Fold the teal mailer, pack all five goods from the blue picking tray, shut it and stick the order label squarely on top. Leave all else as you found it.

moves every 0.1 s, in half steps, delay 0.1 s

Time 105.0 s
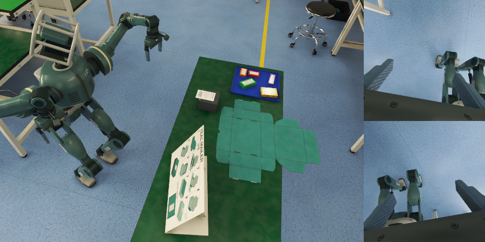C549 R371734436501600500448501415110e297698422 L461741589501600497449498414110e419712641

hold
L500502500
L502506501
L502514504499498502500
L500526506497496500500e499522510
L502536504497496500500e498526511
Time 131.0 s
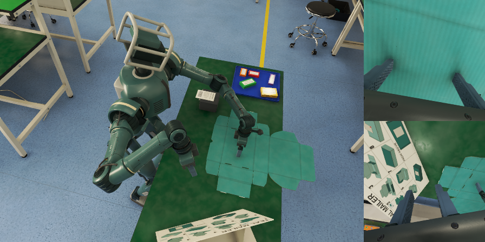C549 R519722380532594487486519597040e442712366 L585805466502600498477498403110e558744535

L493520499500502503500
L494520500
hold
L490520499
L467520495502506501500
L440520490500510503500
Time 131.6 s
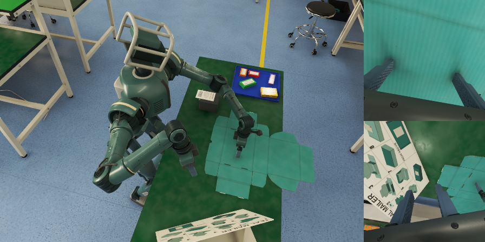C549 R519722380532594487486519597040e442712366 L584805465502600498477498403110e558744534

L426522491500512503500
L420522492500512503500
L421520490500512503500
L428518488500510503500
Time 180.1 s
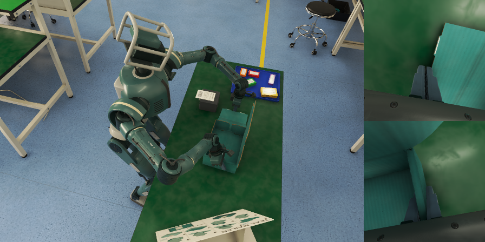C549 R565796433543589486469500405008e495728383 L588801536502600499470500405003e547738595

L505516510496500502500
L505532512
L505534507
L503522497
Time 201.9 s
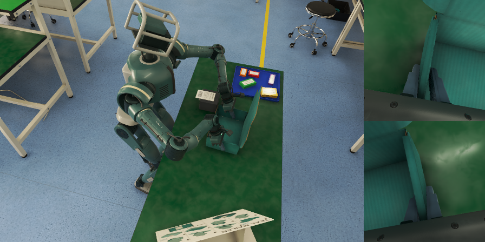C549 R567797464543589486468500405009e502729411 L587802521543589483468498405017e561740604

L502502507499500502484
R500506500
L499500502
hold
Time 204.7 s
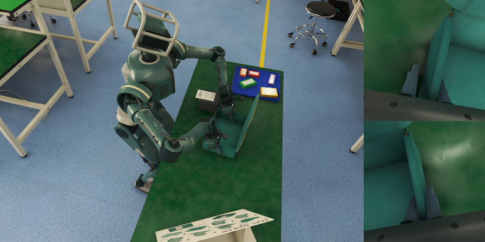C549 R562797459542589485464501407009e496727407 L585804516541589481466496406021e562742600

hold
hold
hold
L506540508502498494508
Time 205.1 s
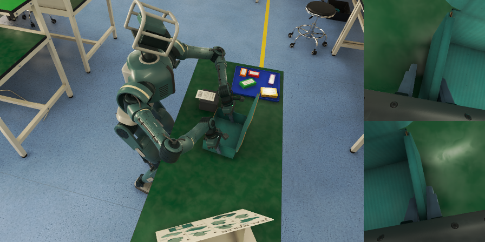C549 R562797459542589485464501407009e496727407 L585804516540590482466496406028e562742600

hold
hold
hold
L508532507501498493506
L507522504
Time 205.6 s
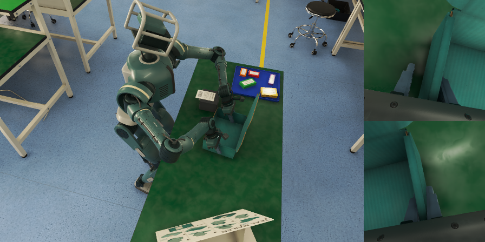C549 R562797459542589485464501407009e496727407 L585804517540590482466496406036e562742600

L506510502
L506496500
L506490500
hold
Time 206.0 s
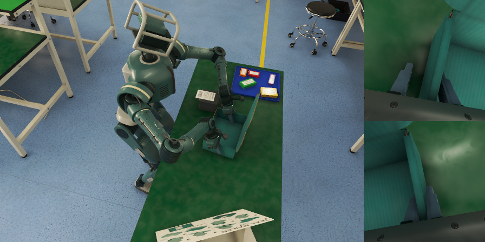C549 R562797458542589485464501407009e496727407 L585803517541590483467497406042e562742600

L501498498500500497505
L501500498498500499500
L501500498498500499497
L500500500
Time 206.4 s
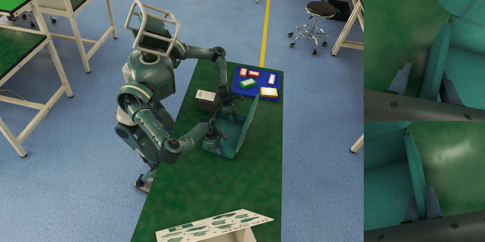C549 R562797458542589485465501406009e496727406 L586803517543589483467497406047e562742600

hold
hold
hold
R511506491500500500515 L507498504500502500500
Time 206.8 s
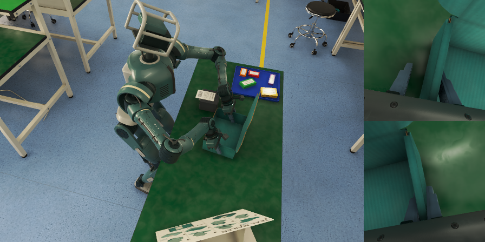C549 R562797458542589485465501406009e496727406 L586802517543589482467497406044e562742600

R521506484500500500511 L513496506500504500500
R517502483 L512496508
R505496488 L506498511
R498498493 L503498508
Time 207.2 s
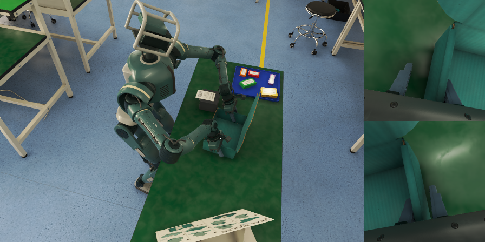C549 R565797455542589485465501406020e496727406 L588802518543589482465497406045e562741601

R498504493
R497516492
R497528492 L503500505
R497538492
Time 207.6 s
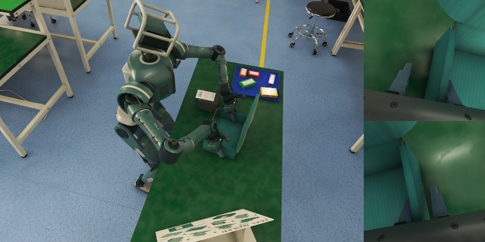C549 R565798455543589485465501406021e495727406 L588801518543588482465497406046e562741602

R495546493497502503507
R497544492497502503500
R497544492
R498542490
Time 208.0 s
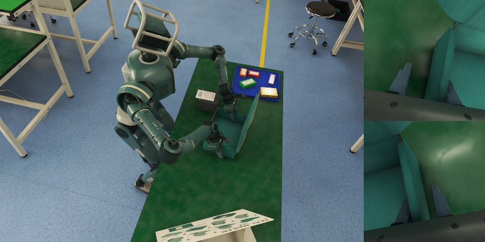C549 R565799456541590487466502406028e496728407 L588801518543588482465498406045e562741602

R498540490495502496510
R499540489 L503500500
R499538489494502498509 L501500493
R499528492 L499502489
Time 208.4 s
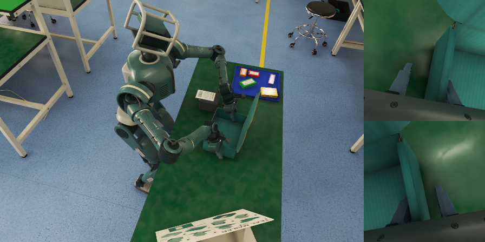C549 R565799456541591487466502406042e496728406 L588801518543588482465498406045e562741602

R501514496494502495500 L499504486
R504496498 L499502489
R504484501 L500500494
R503482503 Le503492497
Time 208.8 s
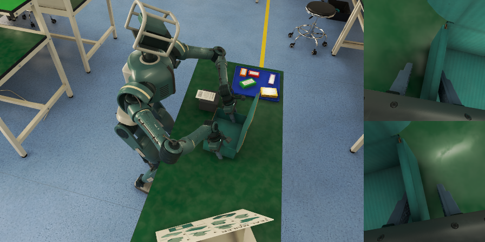C549 R565798456540590486465501406046e496727407 L587802516543589482465497406044e562741600

hold
hold
hold
R500472500 L501468498
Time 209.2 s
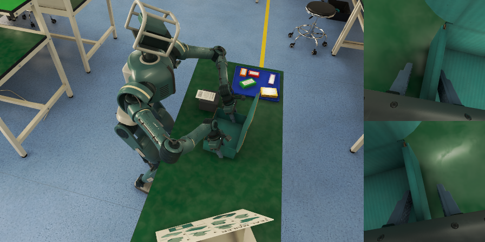C549 R565797456542589485465500406046e496727407 L587802516543589482465497406044e563740600

R501440498 L504432498
R503412497 L509402502
R497398495502504501540 L518396513500498503540
R468402473509520508540 L548432549502492507540e495458533
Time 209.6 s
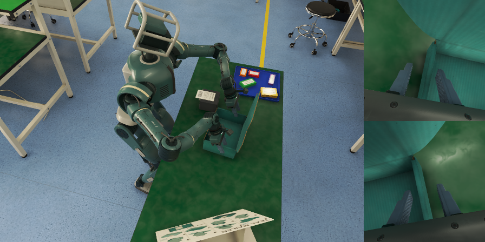C549 R565782456542589485464501407046e495721405 L589785516543589482465497406045e564735600

R435418450517536514540 L578482588503486508537
R419434435521546518540 L590506604502484510500
R411444432523550522536 L589512605502484510500
R407448430523550522500 L587510601502482510500
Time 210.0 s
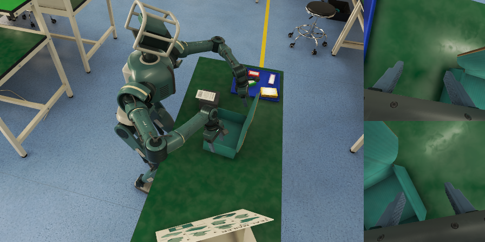C549 R552764444528595487440507421077e482713399 L605780535538592487475497403080e561730610

R409448435523548520500 L589506602501482508500e490492521
R424456448518540516500 L590504604502484507500e495488512
R445468463512530513500 L593504604503484508500
R470484480508518509500 L593504601502484510500
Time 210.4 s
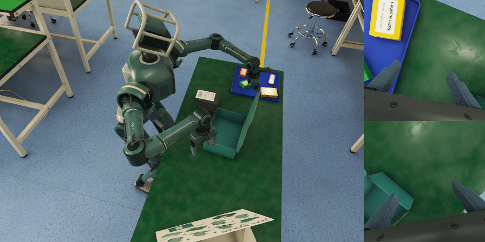C549 R535753431513599495417508445099e464712394 L624781557533594493488497401086e558728615

L591502597502484510500
L574502579503486505500
L556502561503490503500
L531500532502494501500
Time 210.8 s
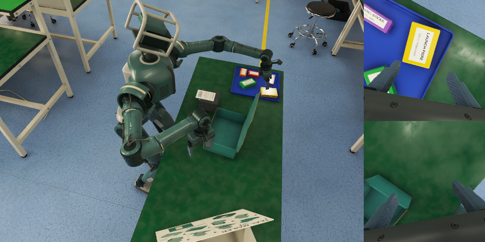C549 R533752429510599497414507449099e461712393 L642782577527596497499497400086e562728608

L509500508
hold
hold
hold
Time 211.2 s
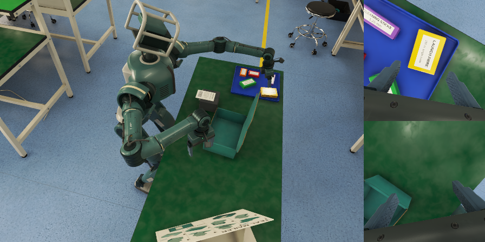C549 R533752429510599497414507449099e461712393 L644782579526596498501497400086e563727605

hold
B500502498
B499509493
B498517487
B498524483
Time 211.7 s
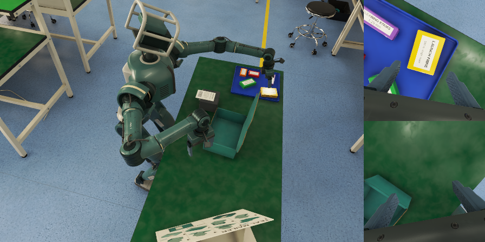C549 R532752429510599497414507450099e460712395 L645782579526596498500498400086e564728606

B498526482
B499523483
B499516487
B499507494
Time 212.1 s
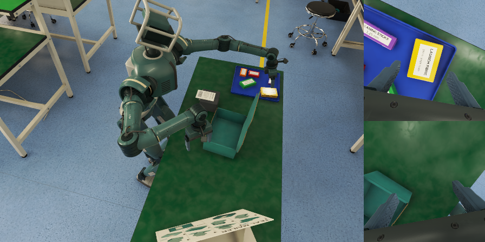C549 R530752436509599496411507455099e456712405 L651782580526596496495498400086e571728610

hold
hold
hold
hold
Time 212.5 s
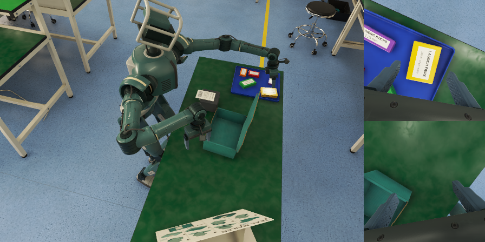C549 R529752437509599496411507456099e455712407 L651782579526596496494498400086e572728610

hold
hold
L503528500500500500506
L504556498
L503572497
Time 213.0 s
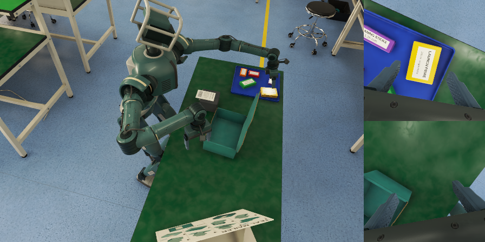C549 R529752437509599496411507456099e455712407 L652784579526596496494498400086e572729610

L501572498500502500500
L498564499
L500548500500500500479
L502526501
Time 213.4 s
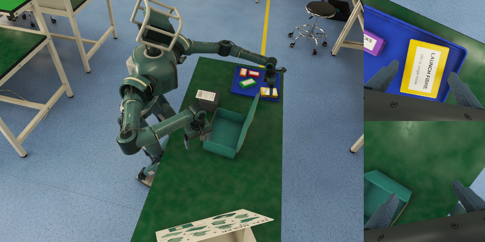C549 R529752437509599496411507456099e455712407 L652799579526597496493498400092e572735607

L500508500
hold
hold
hold
L500500500500500500495
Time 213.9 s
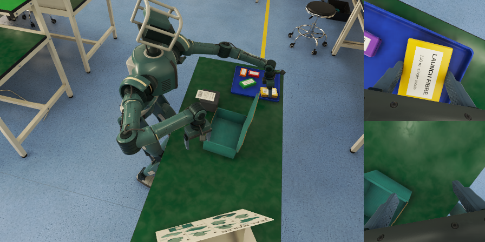C549 R529752437509599496411507456099e455712407 L652803579526597496493498400075e572737606

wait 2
L500498500
L498492499
L496468499
L487442497
L462424483498502499500e487466555
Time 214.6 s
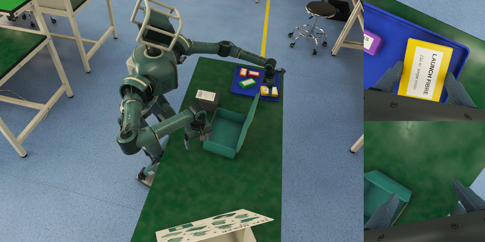C549 R529752437509599496411507456099e455712407 L651798578526597496493498400075e572736608

L434422470500506500500
L412426461502506501500
L402434455499506502500
L397446445499506502500
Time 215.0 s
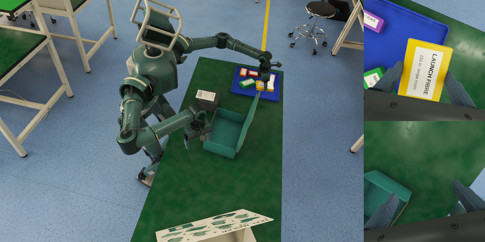C549 R529752437509599496411507456099e455712407 L636782571527596495490498401075e568729620

L400458438500508503500
L405468426500508503500e503488497
L410478415500506500500e511488481
L409488403500506500500
